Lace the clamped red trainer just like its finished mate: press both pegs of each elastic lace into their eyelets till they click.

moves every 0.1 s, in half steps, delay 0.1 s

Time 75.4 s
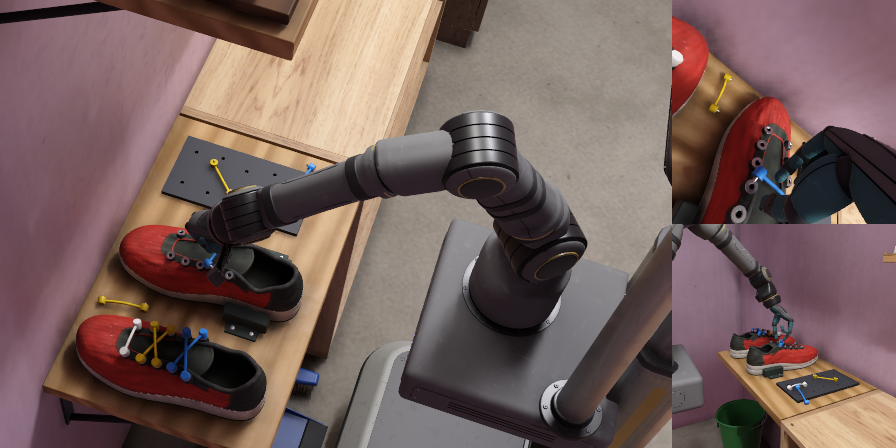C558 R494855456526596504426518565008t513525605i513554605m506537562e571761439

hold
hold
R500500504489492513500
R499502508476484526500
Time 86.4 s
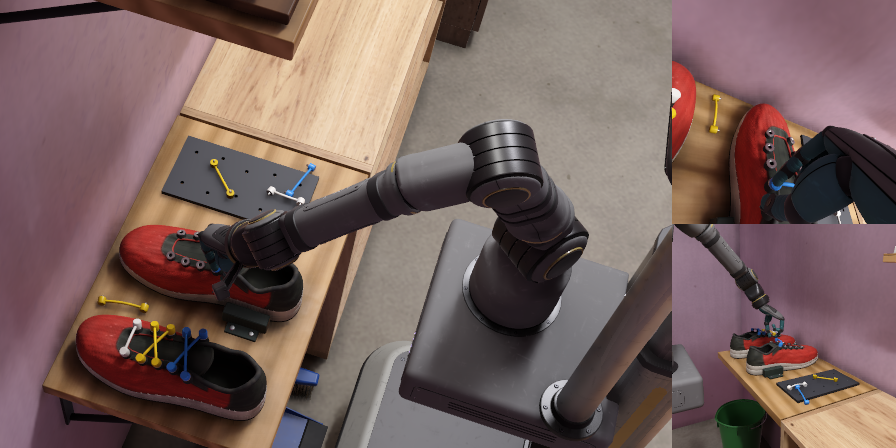C558 R495854449505600495439507579004t513526604i513548604m506537562e577758434

R504510504i499508502
R508510503i498510502
R508510503500502498500i498511502
R506512505i498512503
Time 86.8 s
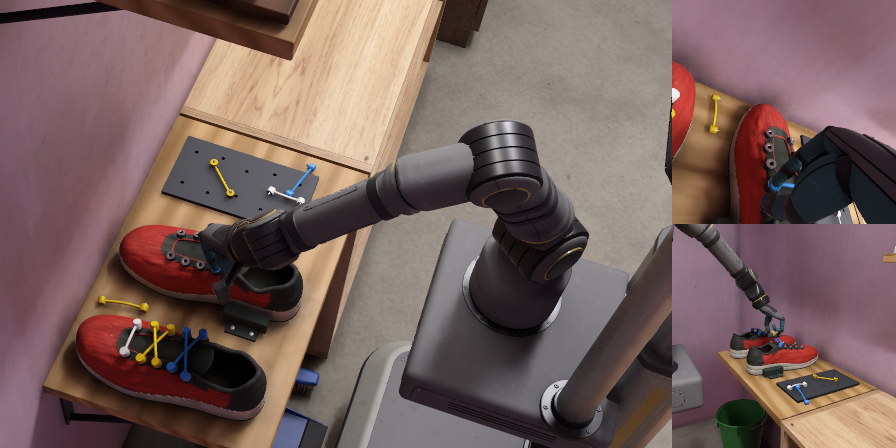C558 R495854449505600495439507579004t513526604i514548604m506537562e576758434

R501514506i498513503
Ri498514503
Ri497515503
Ri497517503
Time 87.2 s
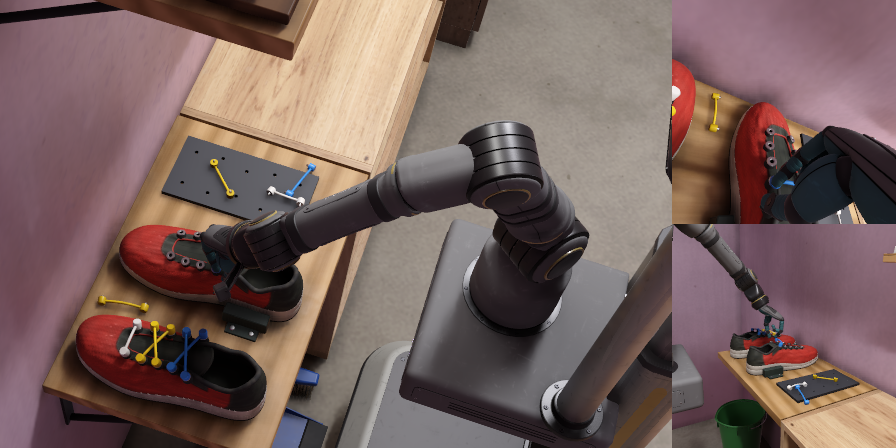C558 R495855449505600496440507579004t513526604i514547604m506537562e576759434

Ri497518503
Ri497520503
R501512508i497521503
R499508506i497522503
R497502506i497523503
R498494504i496524503
R496490504i497524503
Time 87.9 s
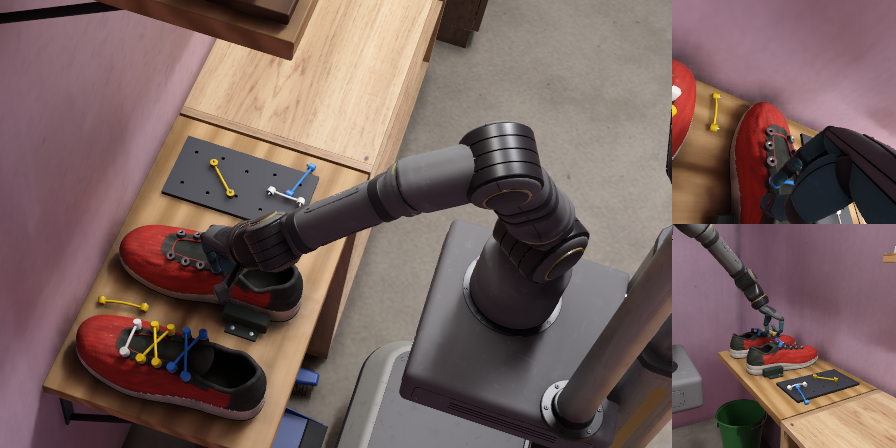C558 R495854449505600496440507579004t513526604i513549604m506537562e576759434

R494490501i497520502
R494490499i500499500
Ri502485499
R500498502i502483498
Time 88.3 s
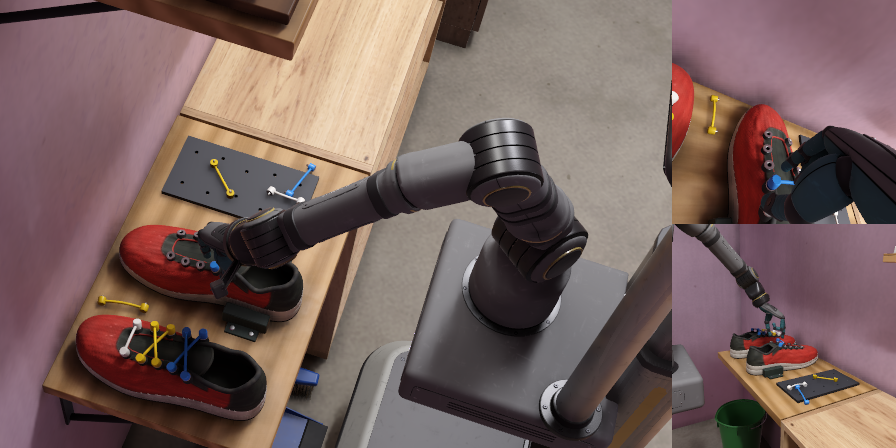C558 R495853449506600496440507580015t513526604i510571607m506537562e577758435

R500504502
R502508504i501494499
R502510504
R504512504
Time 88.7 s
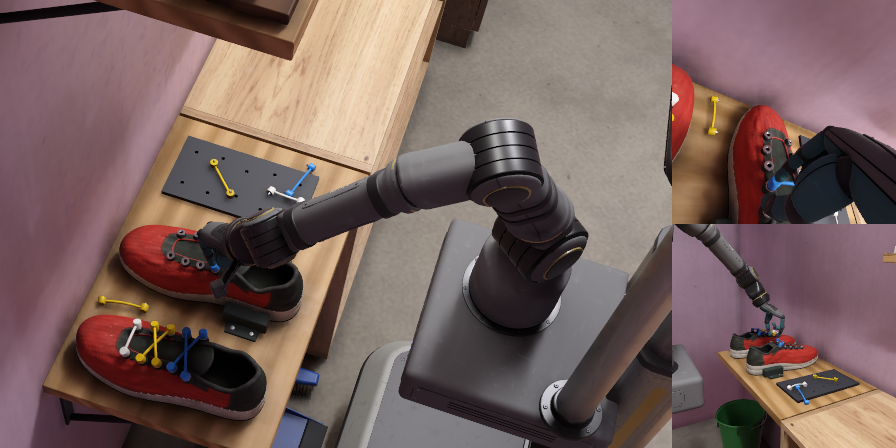C558 R495853449506600495440507580007t513526604i513554605m506537562e577758435

R502510504
R502510504
Ri499502501
R502508504
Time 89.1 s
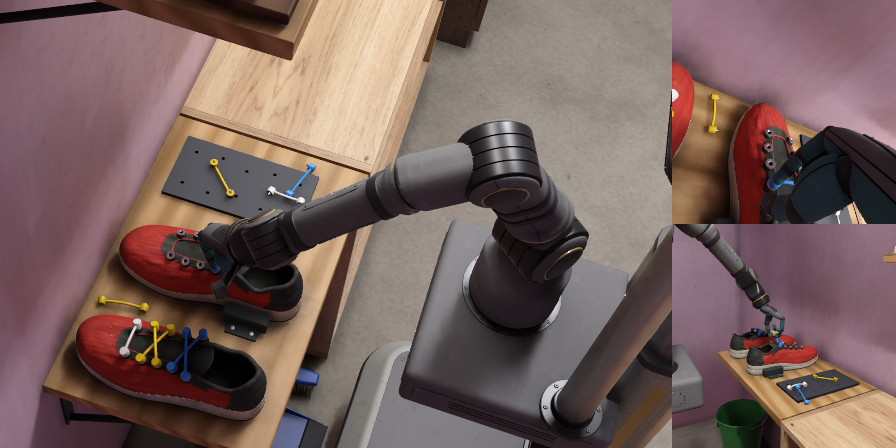C558 R495854449506600495440507580005t513526604i513550604m506537562e576759434

R502508504i499505501
R502510504i499506501
R504512504i499507501
Ri498508502
